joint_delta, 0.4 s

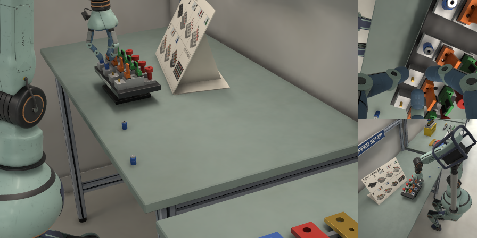R joints -37 -10 113 -7 67 47, 277 191 144, 0 0 -100, 99 -14 0, 26, tips 0 -20 146, 18 10 146, -19 11 146. Torso joints 154. Base. Camera -149 -1494 724, 33 84 -43, 92 -39 -6

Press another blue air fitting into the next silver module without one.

R626420569521501688499t500500501i500500500m501499500 B500500500
